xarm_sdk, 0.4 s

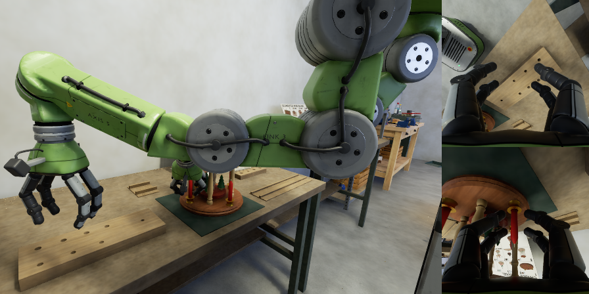R 527 145 849, 43 -38 -82, 65 76 0, 30, tips 18 -23 147, 18 23 147, -18 23 146, -18 -23 146. L 431 505 920, 0 -1 -100, 74 67 0, 63, tips 19 39 146, 18 -39 147, -18 -39 147, -18 38 146. Base. Camera -56 556 1160, 71 -67 -22, -68 -73 5
right.set_servo_cartesian([527.3, 145.1, 849.4, -179.9, 35.1, 139.3])
right.set_gripper_position(200)
right.move_thumb(18.3, -23.2, 146.6)
right.move_index(18.4, 22.6, 146.5)
right.move_middle(-18.4, 23.1, 146.4)
right.move_ring(-18.4, -22.7, 146.2)
left.set_servo_cartesian([430.8, 504.7, 920.4, -179.7, 0.2, 132.5])
left.set_gripper_position(421)
left.move_thumb(18.7, 39.1, 146.2)
left.move_index(18.4, -39.4, 146.9)
left.move_middle(-18.4, -38.8, 146.9)
left.move_ring(-18.4, 38.4, 146.1)
base.move(0.0, 0.0, 0.0)

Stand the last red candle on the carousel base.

right.set_servo_cartesian([510.6, 163.5, 877.7, -179.9, 35.1, 139.3])
right.set_gripper_position(204)
right.move_thumb(18.3, -23.4, 146.5)
right.move_index(18.4, 23.1, 146.3)
right.move_middle(-18.4, 23.7, 146.3)
right.move_ring(-18.4, -22.8, 146.3)
left.set_servo_cartesian([430.9, 504.9, 920.3, -179.8, 0.2, 132.5])
left.set_gripper_position(420)
left.move_thumb(18.7, 39.5, 146.2)
left.move_index(18.4, -39.3, 147.0)
left.move_middle(-18.4, -38.7, 147.0)
left.move_ring(-18.4, 38.7, 146.2)
